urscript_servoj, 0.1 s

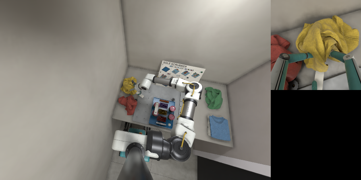R joints 85 23 -111 93 -101 38 -53, 509 121 854, 19 45 -87, 64 -73 -24, 59, tips 0 -5 199, 9 10 200, -80 41 198. Torso joints 415. Base. Camera 44 6 1917, 40 7 -92, 16 -99 0
servoj([1.4820, 0.4074, -1.9393, 1.6260, -1.7676, 0.6667, -0.9298])
rq_move(169)
set_thumb([0.000, -0.005, 0.199])
set_index([0.009, 0.010, 0.200])
set_middle([-0.080, 0.041, 0.198])
set_torso([0.415])
set_base([0.000, 0.000, 0.0000])

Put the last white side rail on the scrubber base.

servoj([1.4673, 0.4178, -1.9426, 1.6294, -1.7792, 0.6446, -0.9285])
rq_move(166)
set_thumb([0.000, 0.003, 0.196])
set_index([0.000, 0.000, 0.196])
set_middle([-0.098, 0.041, 0.193])
